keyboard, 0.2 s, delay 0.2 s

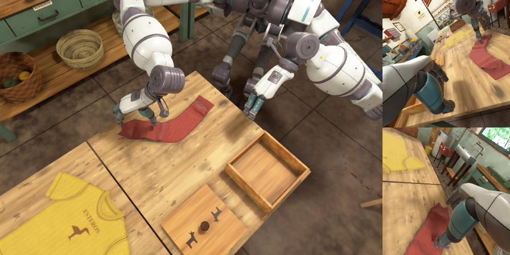R -174 800 481, -3 100 0, -100 -3 4, 102, tips 21 -3 153, 30 119 155, 6 119 154. L 259 743 516, -11 98 -14, 61 18 77, 59, tips 21 -18 153, 30 -98 155, 6 -98 154. Camera 855, 3 87 50, 100 -4 0

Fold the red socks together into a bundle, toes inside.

R> a4 f1 s2 x10 thumb 0 6 0 index 0 -6 0 middle 0 -6 0
